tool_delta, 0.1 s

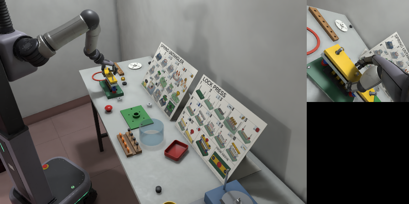R -280 777 1439, 1 100 -3, 90 0 44, 49, tips 13 8 104, 20 70 105, 5 70 105, -8 34 55. Base. Camera 887, -1 57 82, 100 2 0

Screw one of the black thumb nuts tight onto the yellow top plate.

R499500479500500500499t500499500i500500500m500500500r500500500 B500500500
